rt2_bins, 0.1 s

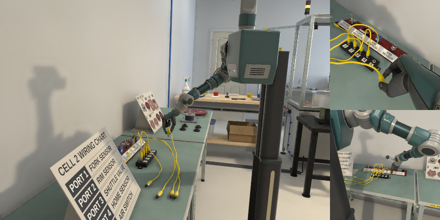R 364 -309 123, 1 29 -96, 100 -4 -1, 1, tips 16 35 124, 16 58 125, 7 45 63, -10 43 56, -22 42 51. Base. Camera 459 1192 535, -5 -98 -18, -100 4 3

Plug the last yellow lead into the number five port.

0 137 128 128 137 128 131 255 128 128 128 128 128 128 128 128 128 128 128 128 128 128 128 128 128 128
